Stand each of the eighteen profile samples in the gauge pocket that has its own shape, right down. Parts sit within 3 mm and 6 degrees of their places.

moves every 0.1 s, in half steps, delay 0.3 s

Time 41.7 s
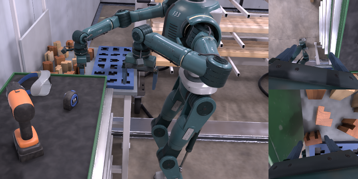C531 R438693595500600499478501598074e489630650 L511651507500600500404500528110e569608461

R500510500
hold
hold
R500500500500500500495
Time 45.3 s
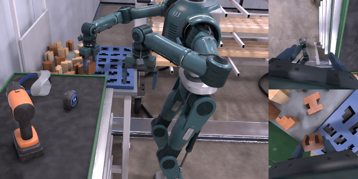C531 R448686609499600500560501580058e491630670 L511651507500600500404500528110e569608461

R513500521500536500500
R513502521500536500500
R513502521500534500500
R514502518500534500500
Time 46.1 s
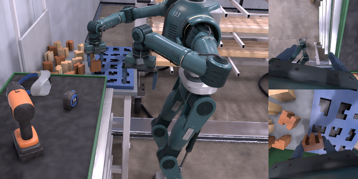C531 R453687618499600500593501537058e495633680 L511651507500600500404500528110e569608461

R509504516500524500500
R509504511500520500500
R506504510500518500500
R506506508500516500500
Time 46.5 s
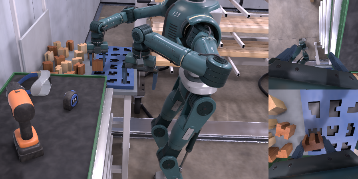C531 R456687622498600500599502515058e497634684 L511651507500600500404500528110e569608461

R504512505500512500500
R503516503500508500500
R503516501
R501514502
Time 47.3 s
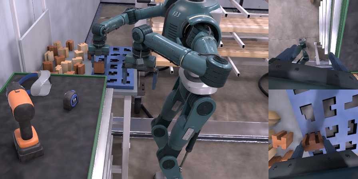C531 R458692624499600500600501500058e500637687 L511651507500600500404500528110e569608461

hold
R500502500499500498500
R502504499
R502504499502498499500
hold
R500500500500500500500
hold
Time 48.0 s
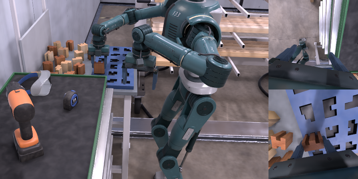C531 R458693624499600500600501500058e500637687 L511651507500600500404500528110e569608461

hold
hold
R500502500500502500500
hold
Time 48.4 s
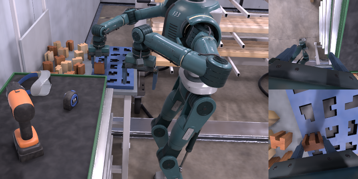C531 R458693624499600500600501500058e500637687 L511651507500600500404500528110e569608461

R500502500
R500504500
R500506500
R500506500
R500508500
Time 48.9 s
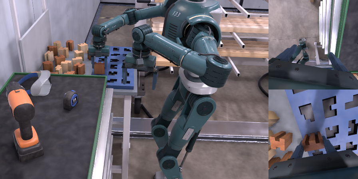C531 R458693624499600500600501499058e500637687 L511651507500600500404500528110e569608461

R500510500
R500512500
R500510500
R500506500
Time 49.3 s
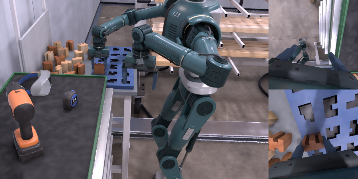C531 R458695624499600500600501499058e500638687 L511651507500600500404500528110e569608461

R500504500
R500504500
hold
hold
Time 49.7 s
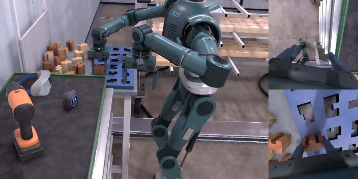C531 R458697624499600500600501499058e500639686 L511651507500600500404500528110e569608461

R500502500500500500514
R500502500500500500513
hold
hold
hold
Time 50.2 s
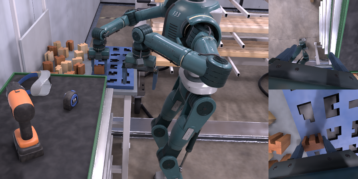C531 R458698624499600500600501499063e500639686 L511651507500600500404500528110e569608461

hold
R500482500
R500462500
R498444501500498500500
R494438500502494499497
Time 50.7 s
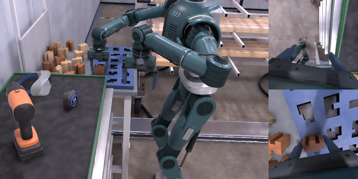C531 R458697624500600500600500499071e500639686 L511651507500600500404500528110e569608461

R481454506506482500500
R467476510509472501500
R462488512509468501500
R462492512510466502495
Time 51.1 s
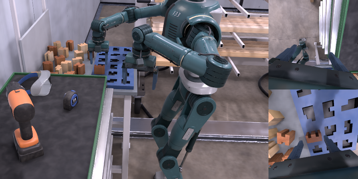C531 R457685624499600501600501504068e499635687 L511651507500600500404500528110e569608461

R462496512510464502500
R460496513510466502500
R459496511509466505500
R461498510509466505495
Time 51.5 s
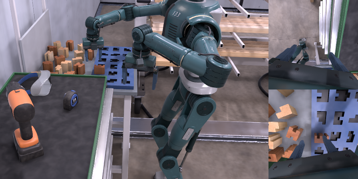C531 R449683627497600508596500529063e495631683 L511651507500600500404500528110e569608461

R460498513509466505500
R459500511508466508500
R461500510508466508500
R460500508507466506500
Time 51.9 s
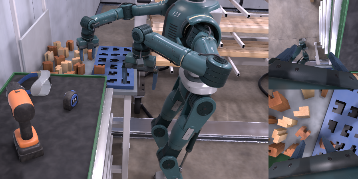C531 R440682629492599514585500553058e493628679 L511651507500600500404500528110e569608461

R460500508508466508500
R460500508506466508500
R461500510506466508500
R461500510506466508500
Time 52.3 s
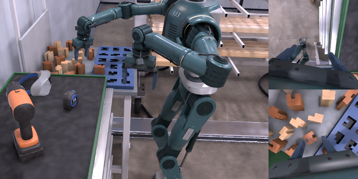C531 R431682631483597516568500573058e492626677 L511651507500600500404500528110e569608461

R460500508504466509500
R459500506504466509500
R460502508504468509500
R461502506502468510500
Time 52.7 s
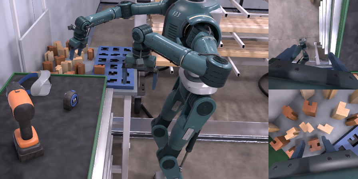C531 R422682633473595514546500589058e492625676 L511651507500600500404500528110e569608461

R466504506501472508500
R472506505500476506500
R477506503500478506500
R480508504500482506500
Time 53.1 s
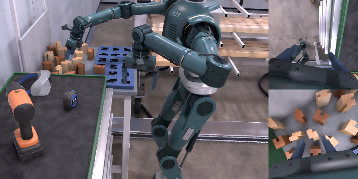C531 R413683635464593508523500597058e492624677 L511651507500600500404500528110e569608461

R482512503500486504500
R486514504502488504500
R494516500
R500516500
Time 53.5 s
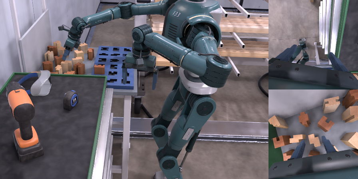C531 R408684636459591503507500600058e492625677 L511651507500600500404500528110e569608461

R500510500
hold
hold
hold
